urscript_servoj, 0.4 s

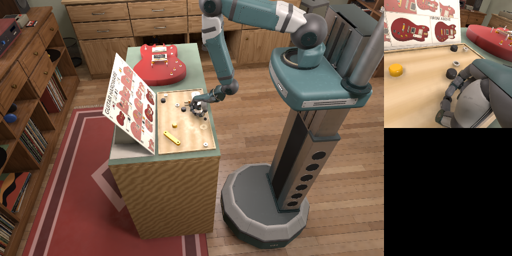R joints 20 72 129 -65 40, 444 -104 875, 35 28 -89, 63 -78 0, 3, tips 18 33 107, 18 58 108, 6 44 65. Torso joints 844. Base. Camera 498 804 1728, -3 -69 -72, -100 6 -2
servoj([0.3478, 1.2492, 2.2510, -1.1366, 0.6979])
rq_move(248)
set_thumb([0.018, 0.033, 0.107])
set_index([0.018, 0.058, 0.108])
set_middle([0.006, 0.044, 0.065])
set_torso([0.844])
set_base([0.000, 0.000, 0.0000])

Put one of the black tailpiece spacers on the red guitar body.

servoj([0.4129, 1.1578, 2.2279, -1.0223, 0.6969])
rq_move(255)
set_thumb([0.018, 0.036, 0.105])
set_index([0.019, 0.053, 0.106])
set_base([0.000, 0.000, 0.0001])
